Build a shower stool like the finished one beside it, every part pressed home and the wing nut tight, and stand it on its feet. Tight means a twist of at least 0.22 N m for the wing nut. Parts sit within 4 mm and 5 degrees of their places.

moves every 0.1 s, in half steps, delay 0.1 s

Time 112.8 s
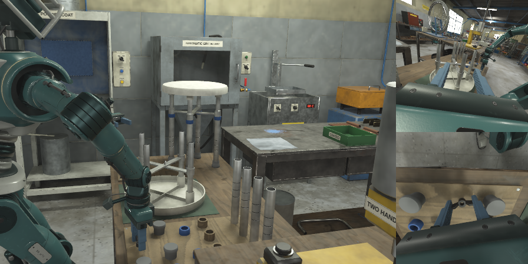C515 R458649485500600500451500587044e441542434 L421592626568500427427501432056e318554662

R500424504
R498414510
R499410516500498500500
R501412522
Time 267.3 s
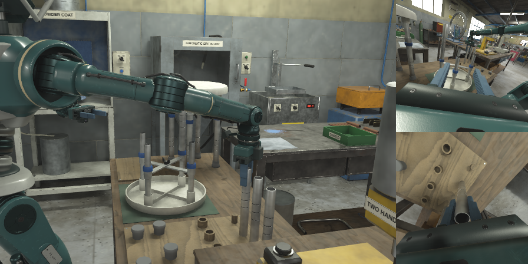C515 R539610510501600500550500587026e482534465 L397581620587500450450501413056e289543623

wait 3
R502486499
R502470499
R503452501
R500438500
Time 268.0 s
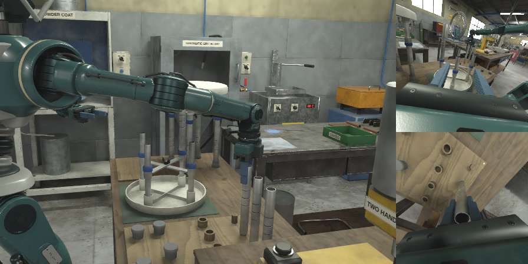C515 R539607510500600500550500587026e482533464 L397581620587500450450501413056e289543623

R498422501
R496410502
R498404501
R498404501
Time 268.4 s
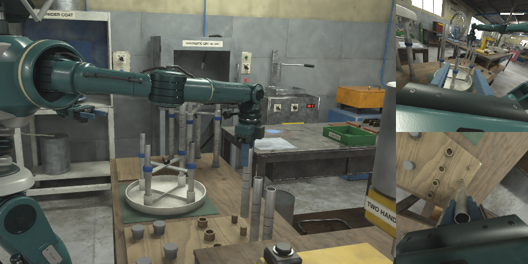C515 R539591510501600500550500587026e481529461 L397581620587500450450501413056e289543623

R500406500
R501406502
R497410506
R492416511
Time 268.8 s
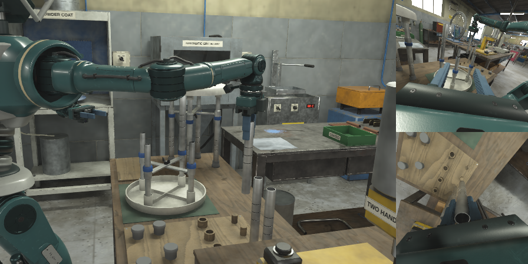C515 R539570510501600500550499586026e482525461 L397581620587500450450501413056e289543623

R485424515e502474512
R478432518
R471442527
R465452532
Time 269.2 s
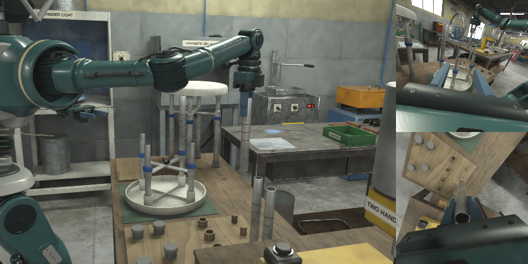C515 R536554513501600500550500587026e482520464 L397581620587500450450501413056e289543623

R457462539
R453470543
R445480550
R437486556
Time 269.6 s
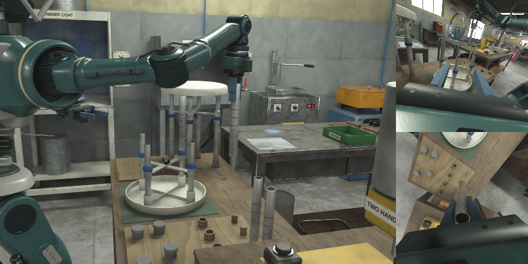C515 R527545521501600500550500587026e482518466 L397581620587500450450501413056e289543623

R433492561
R432494563
R430498564e503490528
R430500564
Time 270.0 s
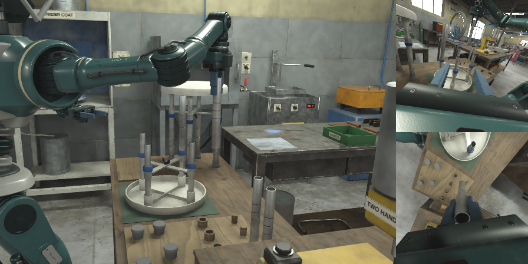C515 R513543533501600500550500587026e483517470 L397581620587500450450501413056e289543623

R428500565e503484535
R428500565
R430498564e500482543
R432500563
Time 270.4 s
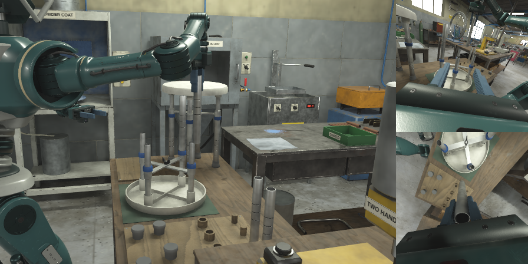C515 R498543547501600500550500586026e484514478 L397581620587500450450501413056e289543623

R432500563
R428502565
R429502567e492472557
R432500568
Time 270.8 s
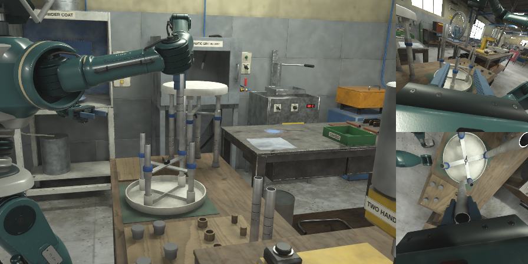C515 R482543561501600500550500586026e483512489 L397581620587500450450501413056e288544623

R431498566
R426500566e482484568
R428498565
R428498565
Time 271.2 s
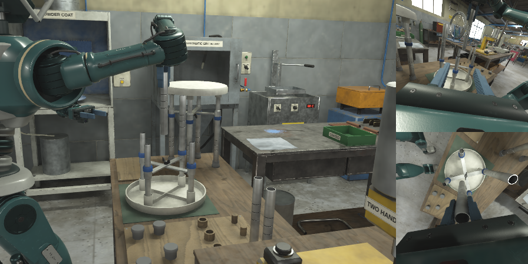C515 R467543575500600500550500586026e480507503 L397581620587500450450501413056e289543623

R428500565
R431500566
R441502556
R456506541
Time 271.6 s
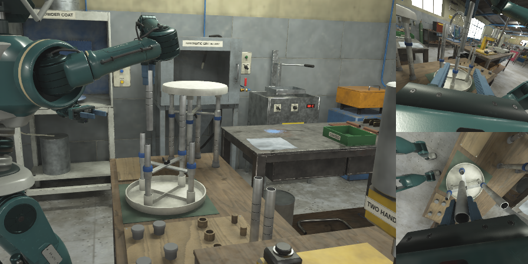C515 R452543589501600500550500586026e473504519 L397581620587500450450501413056e289543623

R475514522
R491520509
R498514501
R500506500
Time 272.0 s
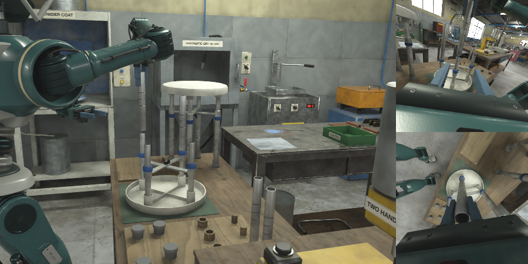C515 R445546595501600500550500587026e470505525 L397581620587500450450501413056e289543623

R500500500
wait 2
R501500497
R501502497
R499504498
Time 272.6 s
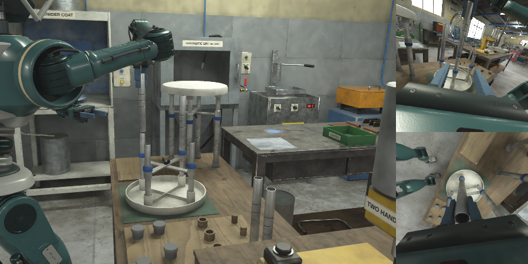C515 R445547595501600500550500587026e470506525 L397581620587500450450501413056e289543623

R500506500
R500506500
R500506500
R500506500
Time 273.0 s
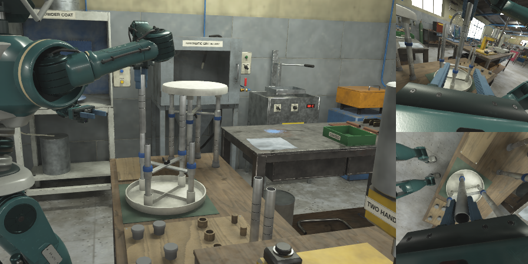C515 R445548594501600500550500587026e470506525 L397581620587500450450501413056e289543623

R500506500
R499508498
R497508499
R499506498
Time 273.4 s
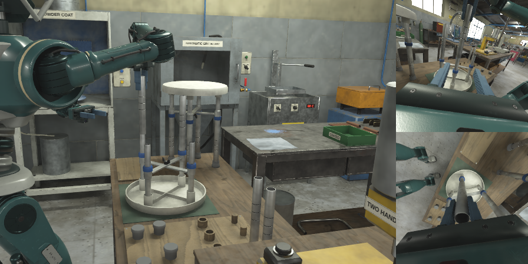C515 R445550594501600500550500586026e471507525 L397581620587500450450501413056e289543623

R500506500
hold
hold
hold
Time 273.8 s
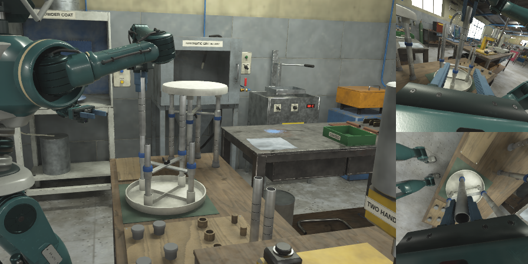C515 R445551594500600500550500587026e471508524 L397581620587500450450501413056e289543623

R499504498
R499510498
R502514499
R502514499498500501500
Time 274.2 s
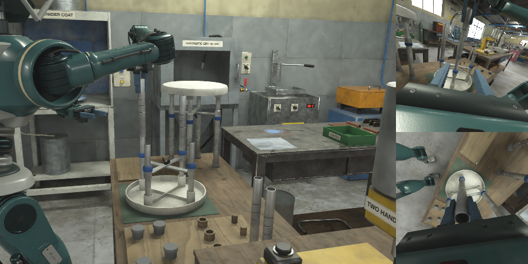C515 R445552594501600500550499587026e471508524 L397581620587500450450501413056e289543623

R500518500
R500524500e500504500
R500528500
R498528501
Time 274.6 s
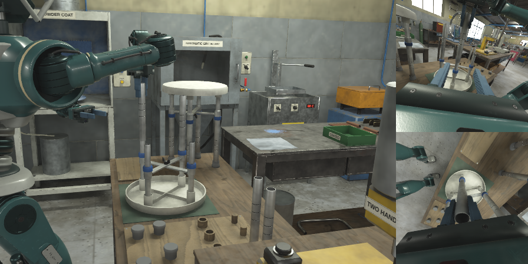C515 R445557595500600500550500587026e471509524 L397581620587500450450501413056e289543623

R498528501
R500526500
R499526498
R501526497
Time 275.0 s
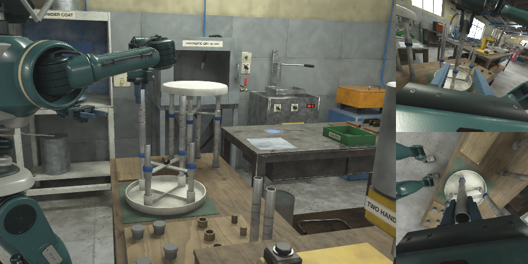C515 R445563595500600500550500587026e472512525 L397581620587500450450501413056e289543623

R502522499
R500516500
R500512500
R499510498
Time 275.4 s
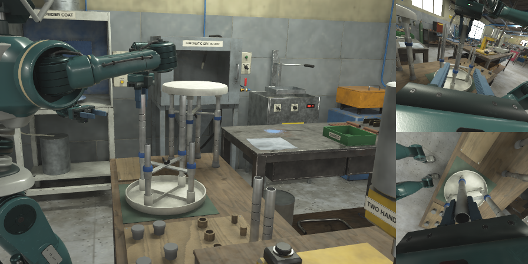C515 R445567595500600500550500587026e472514524 L397581620587500450450501413056e289543623

R499510498
R499508498
R500508500
R500512500
hold
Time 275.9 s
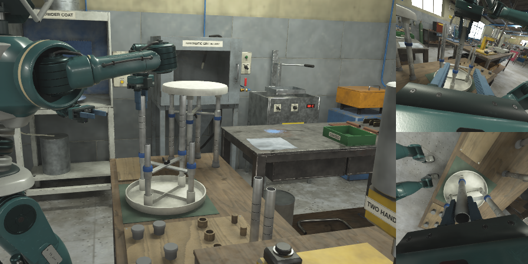C515 R445568595501600500550499587026e472515524 L397581620587500450450501413056e289543623

R499514498
hold
hold
hold
hold
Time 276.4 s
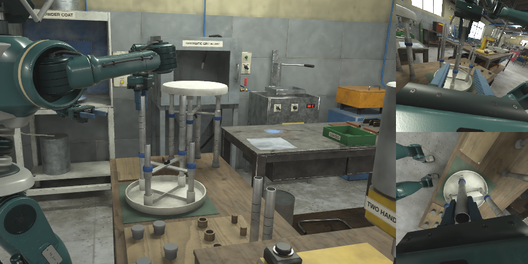C515 R445569595501600500550500587026e472515525 L397581620587500450450501413056e289543623

R499508498
R499502498
R499496498
R499492498
R499490498
R499486498
hold
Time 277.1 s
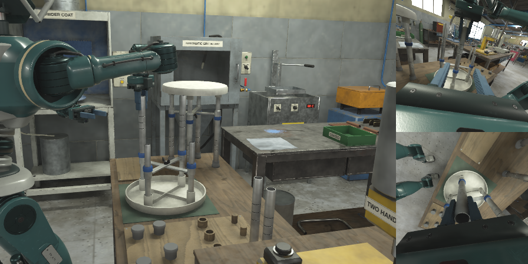C515 R445569594500600500550500587026e472515524 L397581620587500450450501413056e289543623

hold
hold
R497494499
R497498499
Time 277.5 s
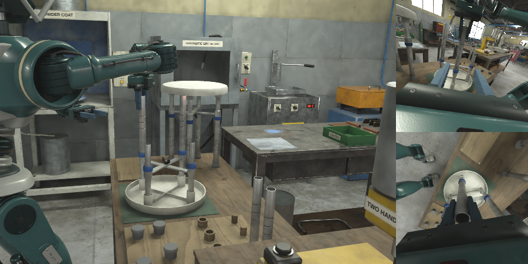C515 R445568594500600500550500587026e473515524 L397581620587500450450501413056e289543623

R498502501
R500502500
hold
hold
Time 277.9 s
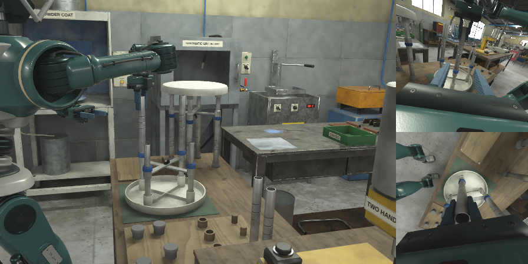C515 R445569595500600500550500587026e472515525 L397581620587500450450501413056e289543623

R502500499500500500524
hold
hold
hold
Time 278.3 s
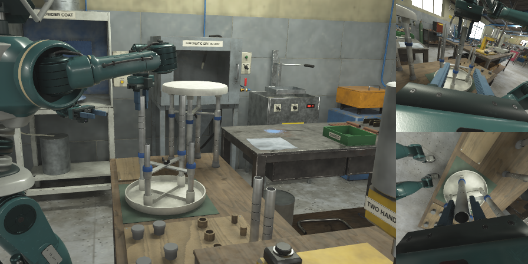C515 R445569595500600500550500587040e473515524 L397581620587500450450501413056e289543623

hold
hold
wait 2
R500492500
R499480498
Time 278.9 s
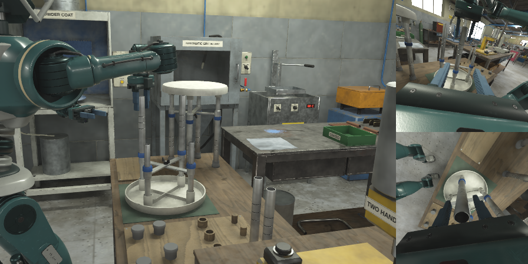C515 R445569594500600500550500587050e473515524 L397581620587500450450501413056e289543623

R499464498
R500448500
R503434501
R504422495
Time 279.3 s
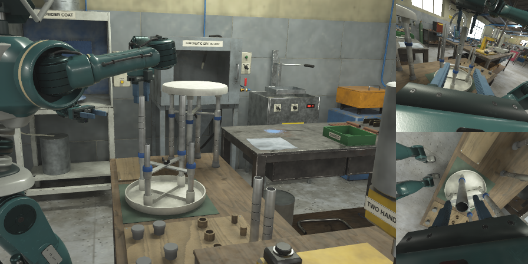C515 R445558594500600500550500587050e472510524 L397581620587500450450501413056e289543623

R516430483
R535458463
R551486446
R557498436e533500430
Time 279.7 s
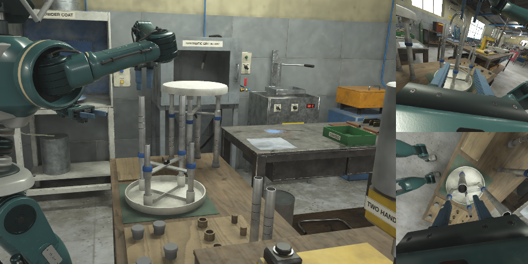C515 R450548589500600500550500587050e473507520 L397581620587500450450501413056e289543623

R559504432
R561506431
R564506432
R565502431
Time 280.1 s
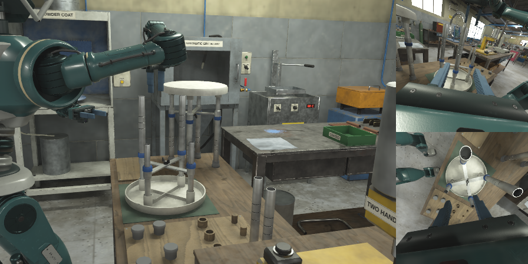C515 R463549575500600500550500587050e480508505 L397581620587500450450501413056e289543623

R565500431
R565500431
R564504432
R564508432
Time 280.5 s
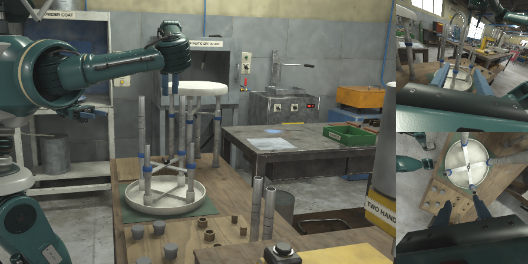C515 R478549560500600500550500587050e483511489 L397581620587500450450501413056e289543623

R562512433
R558516435
R558518435
R558522435
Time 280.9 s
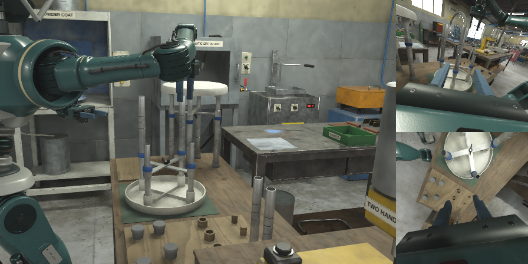C515 R491552546500600500550500587050e484515475 L397581620587500450450501413056e289543623

R559526437
R562530438
R562530438
R561532436
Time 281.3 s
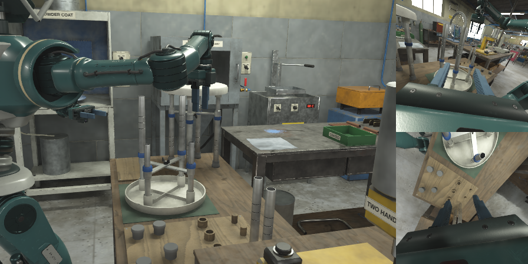C515 R504557532500600500550500587050e482519464 L397581620587500450450501413056e289543623

R560534434
R559536437
R560536439
R560536439
